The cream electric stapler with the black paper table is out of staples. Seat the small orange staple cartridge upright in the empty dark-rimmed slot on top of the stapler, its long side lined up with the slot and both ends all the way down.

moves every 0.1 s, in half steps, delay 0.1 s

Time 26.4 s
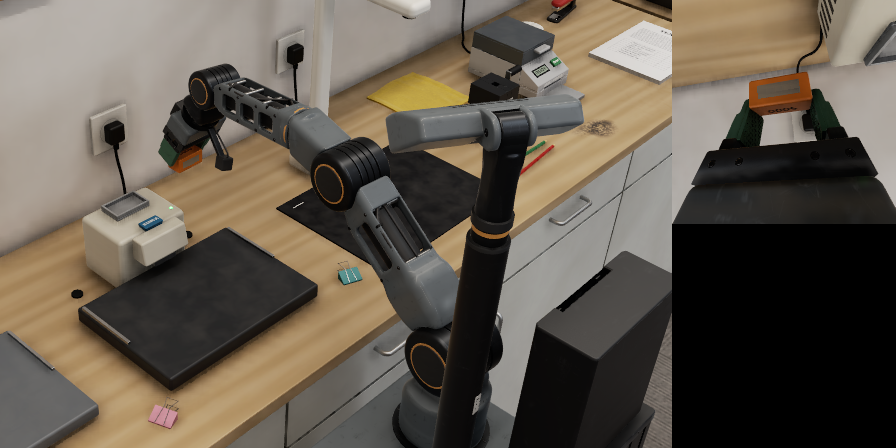C535 R441762676464588530436500423059e520718602

R428480421500504500500
R431488424500504500500
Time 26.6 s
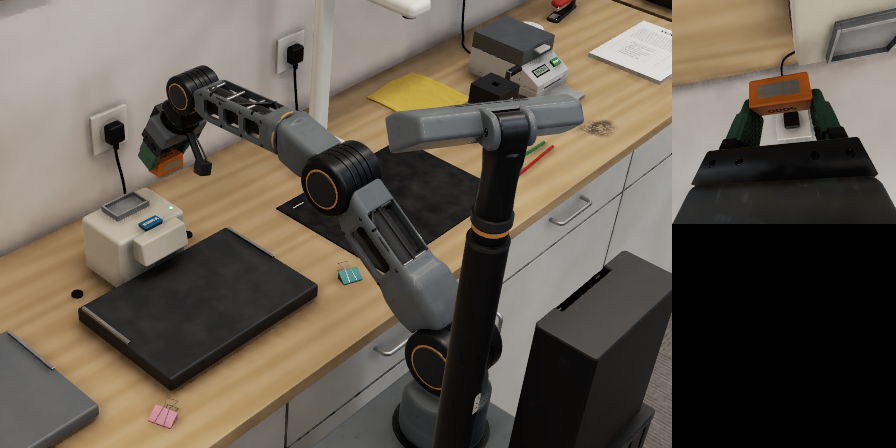C535 R431759665465588531434500425059e515718597

R439494436
R454498452498502501500
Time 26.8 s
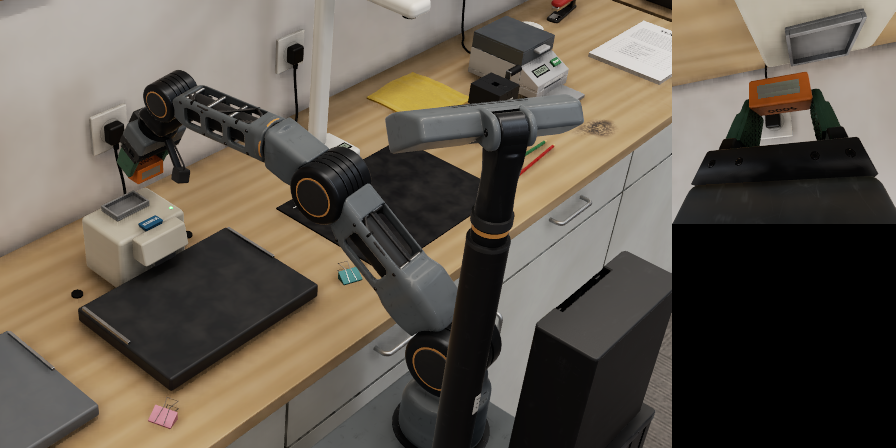C535 R424758658465588532433501425059e511720594

R470500467
R484502482
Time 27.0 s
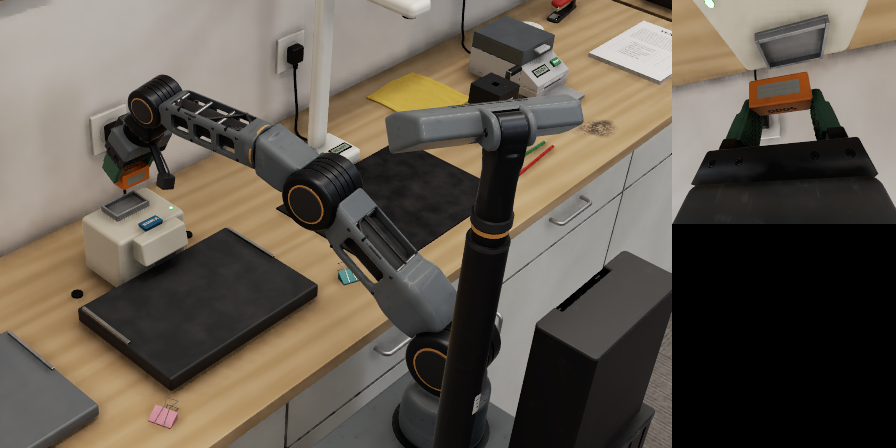C535 R420758654465588531433500426059e509721593

hold
R499500498
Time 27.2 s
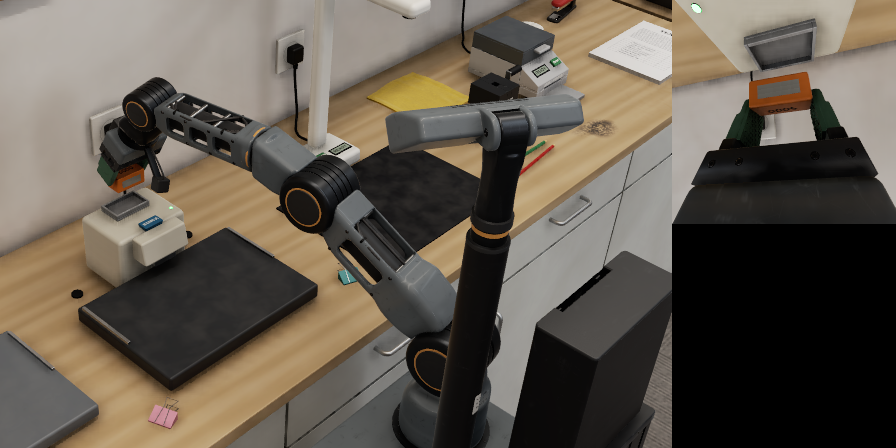C535 R420758653465588531433500426059e509722592

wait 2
R499502498
R500508497
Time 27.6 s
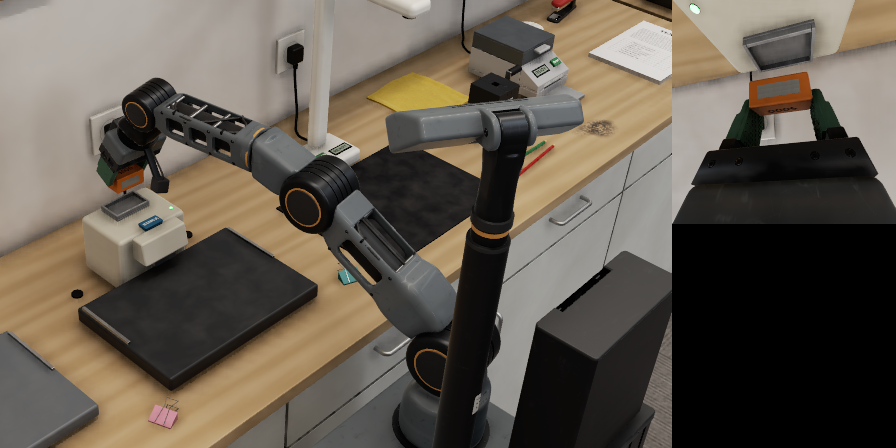C535 R419758653465588531433500426059e509722592

R499518496502498499500
R498524494
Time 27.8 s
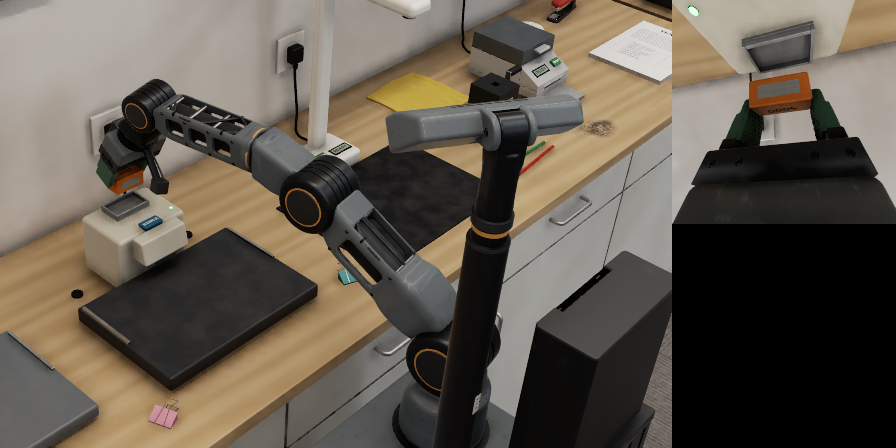C535 R419759653465588531433500426059e509721592

R498530494500498500500
R499530496
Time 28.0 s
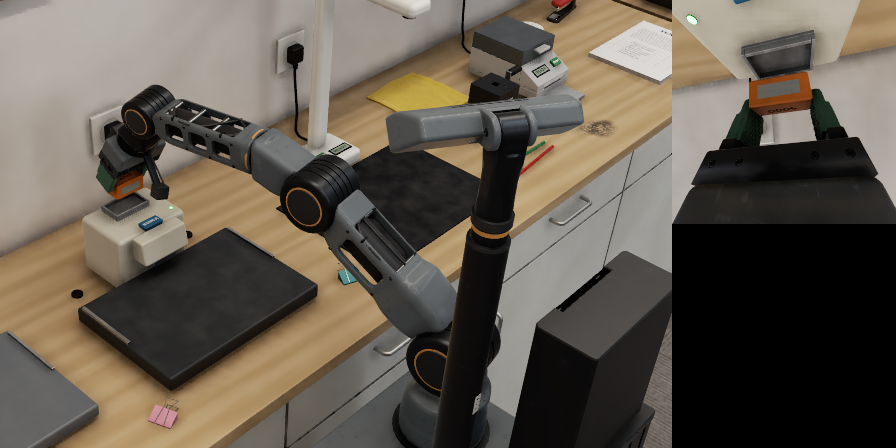C535 R419762652465588532434501425059e509721592

R500526497500498500500
R499522498
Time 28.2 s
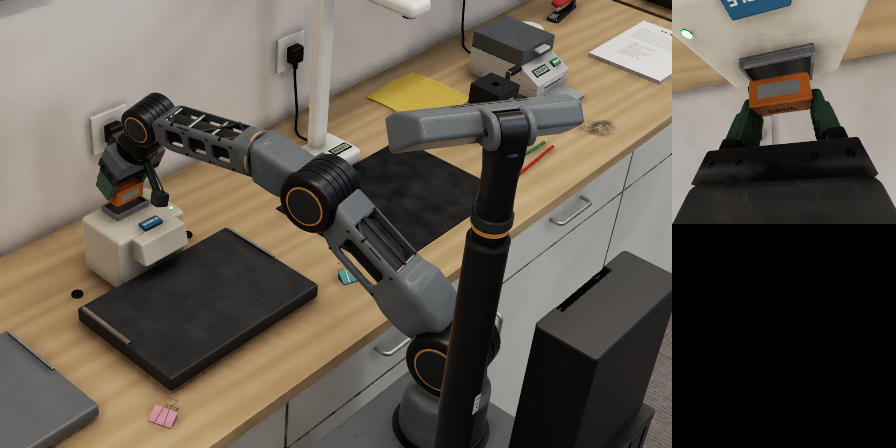C535 R419766652465588531434500425059e509720591

R500518500
R501512502
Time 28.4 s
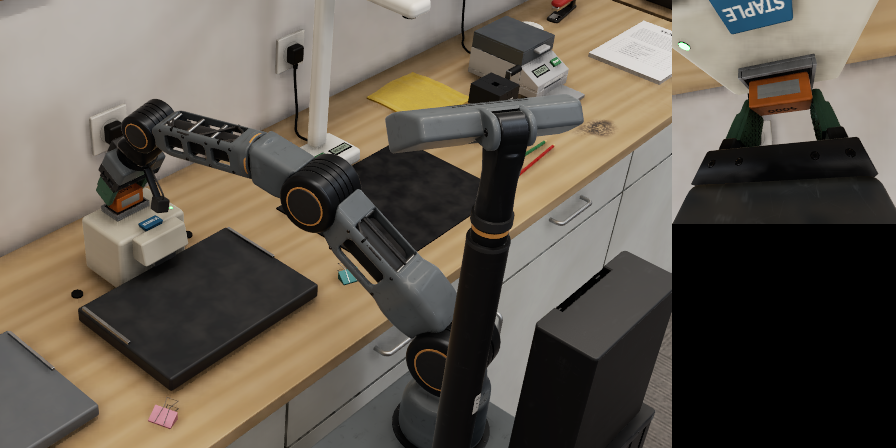C535 R419768652465588531435501424059e509721591

R503508500
R500508500
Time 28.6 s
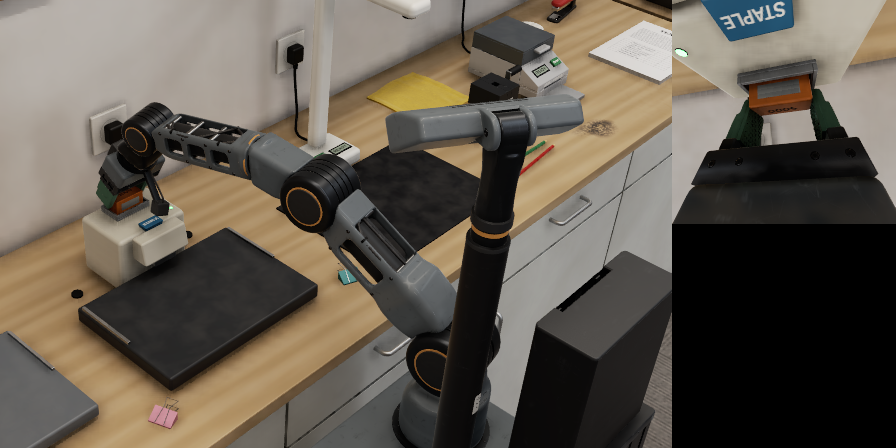C535 R419769652464588531435501424059e509720591

R500508500
hold
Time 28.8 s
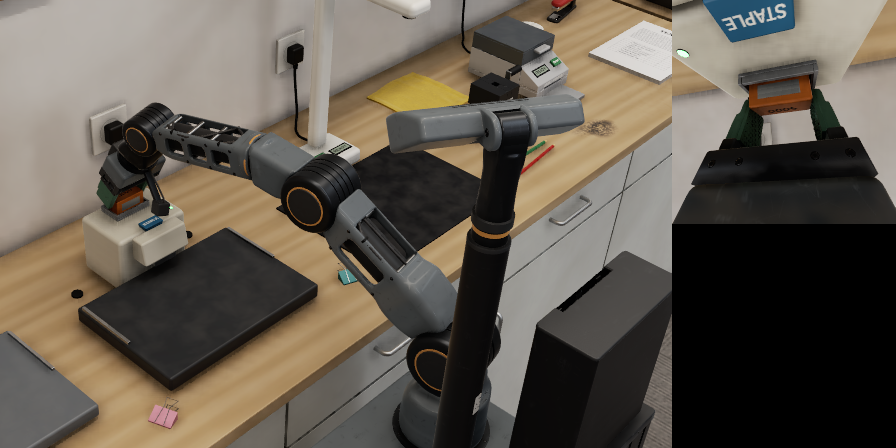C535 R419769652465588531435501424059e509720591

hold
R500504500499500498514
R500498500499500498535
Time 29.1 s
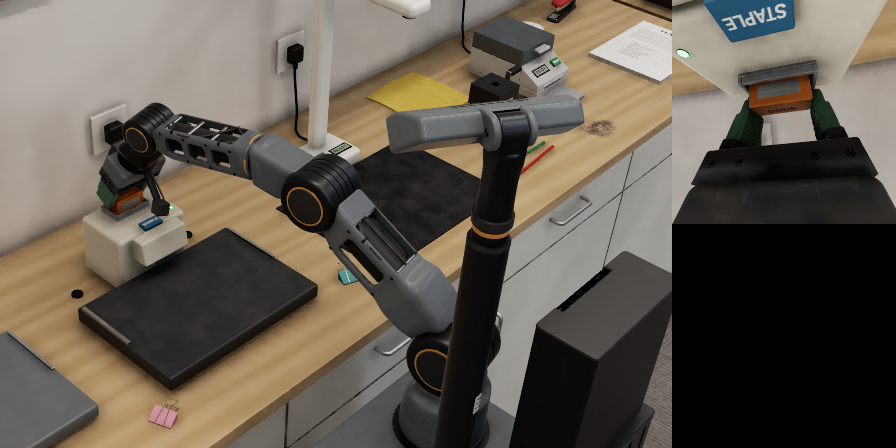C535 R419769652465588531435501424059e509721591

R502490499
R503478498
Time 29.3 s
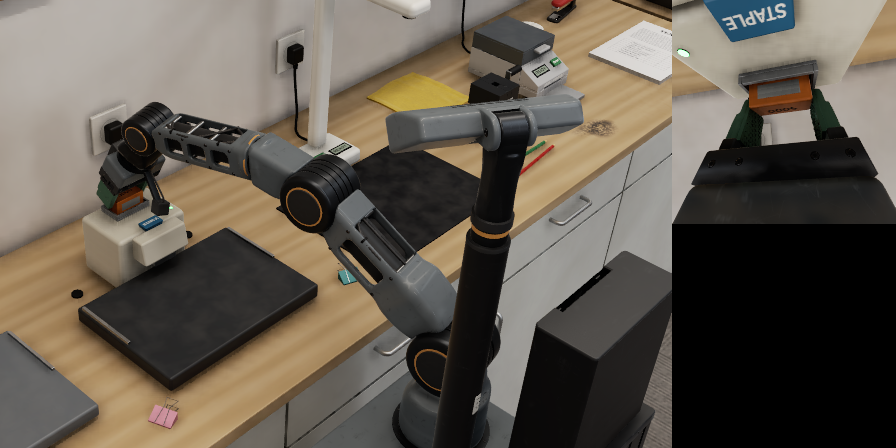C535 R419769652465589531435501424059e509721591

R506460495
R510444490
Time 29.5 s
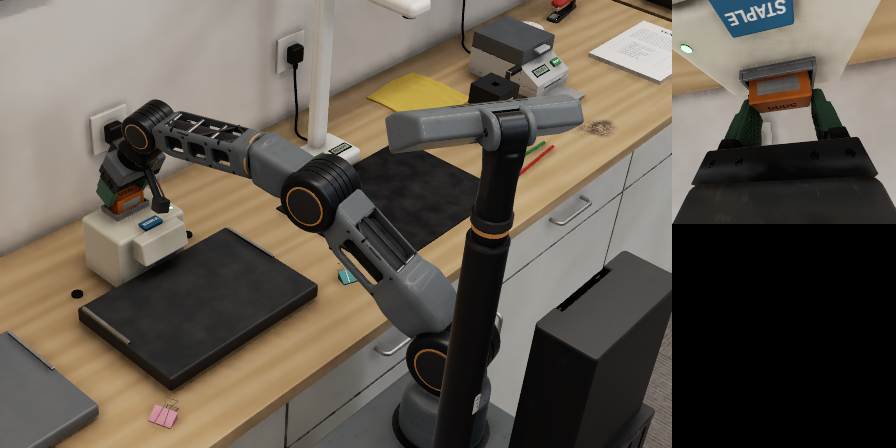C535 R420766651465588531435501424071e510719591

R518430484
R524424479
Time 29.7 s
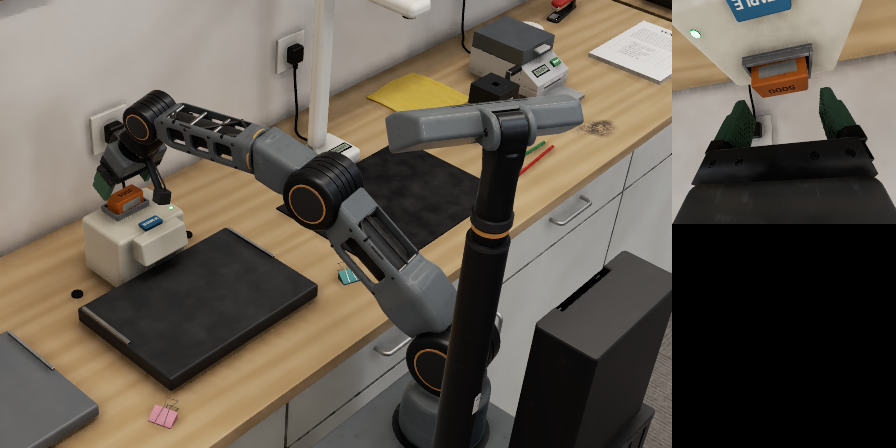C535 R421759650465588531435501424089e511716590

R524430479
R521442482
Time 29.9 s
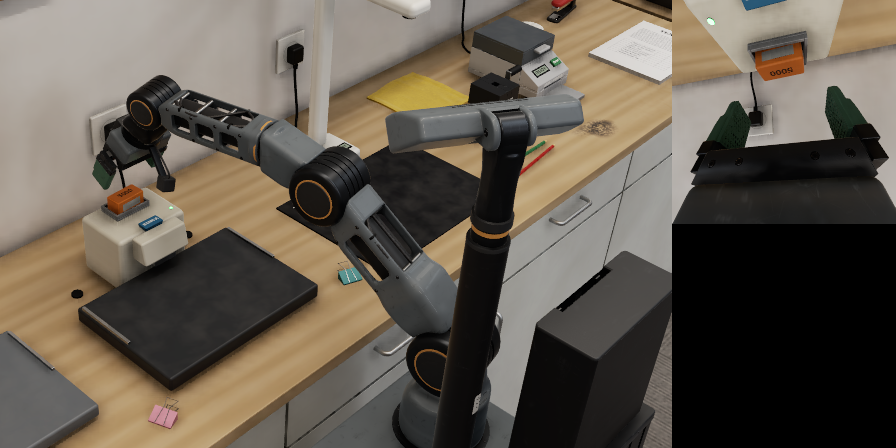C535 R423753648465588531435501424094e513714589

R515462486
R510476490
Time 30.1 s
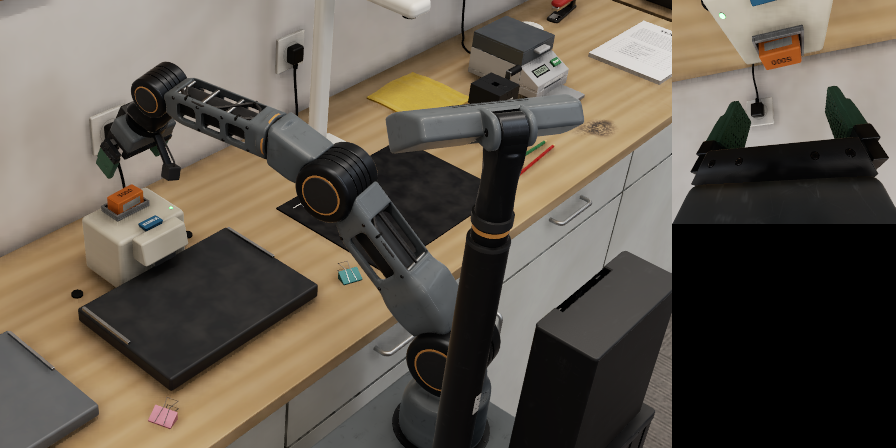C535 R426745646465588531435501424094e516711586

R505490496
R502496499
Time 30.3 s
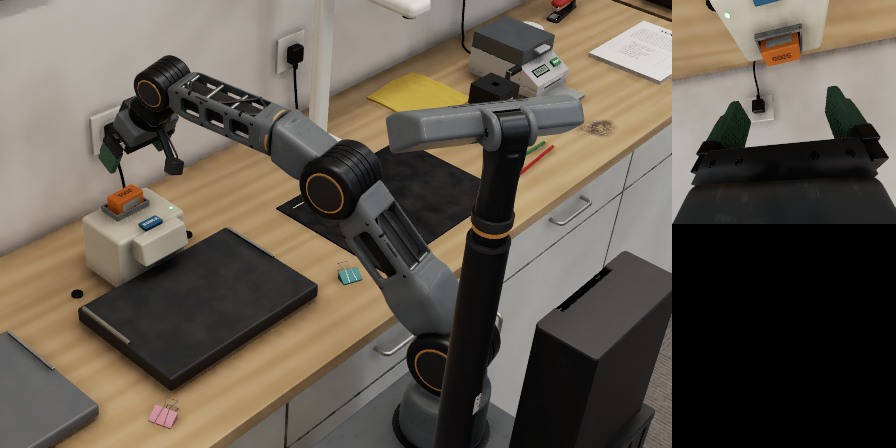C535 R426743645465588531435501424094e516710586

hold
hold
